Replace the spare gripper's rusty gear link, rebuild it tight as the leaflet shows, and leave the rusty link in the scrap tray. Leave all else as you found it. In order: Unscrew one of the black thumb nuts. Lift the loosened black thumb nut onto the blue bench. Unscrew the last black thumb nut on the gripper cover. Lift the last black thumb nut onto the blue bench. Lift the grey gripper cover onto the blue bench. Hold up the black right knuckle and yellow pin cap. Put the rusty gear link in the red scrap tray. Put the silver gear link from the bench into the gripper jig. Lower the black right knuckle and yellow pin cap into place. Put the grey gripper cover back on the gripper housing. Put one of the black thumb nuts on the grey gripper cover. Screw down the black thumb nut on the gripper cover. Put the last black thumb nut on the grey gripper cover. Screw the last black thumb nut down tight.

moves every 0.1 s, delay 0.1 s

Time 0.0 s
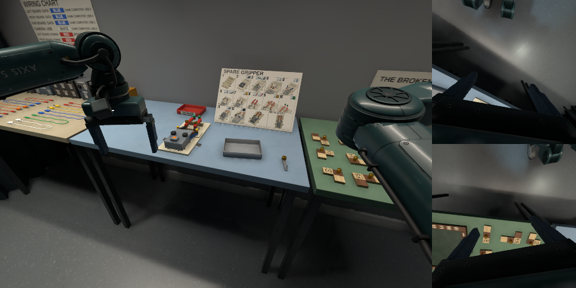C532 R634568323500600500400500493110e561526313 L446560338499600500400499494110e394517285

hold
B501501500
B503503499
B507506497
B511510495
B514513494
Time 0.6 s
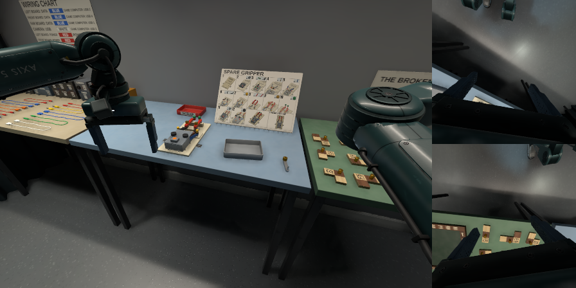C532 R634568324500600500400500493110e561526312 L446560338499600500400499494110e394517284

B517515493
B519518491
B522521490
B526523489
B529526487
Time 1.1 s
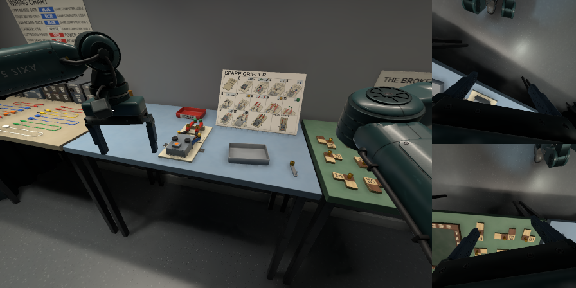C532 R634568324500600500400500493110e562526312 L446560338499600500400499494110e395517283

B531528486
B533530486
B535531485
B537533484
B538535483
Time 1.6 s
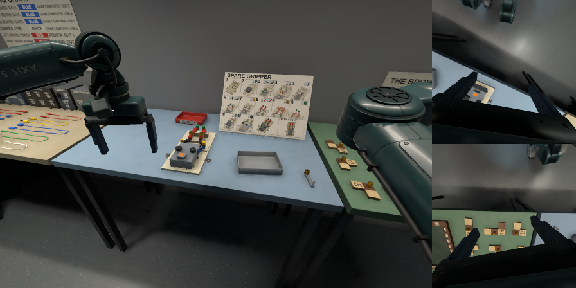C532 R634568323500600500400500493110e562526311 L446560338499600500400499494110e396517282

B540536483
B541537482
B543538481
B542537482
B543538482
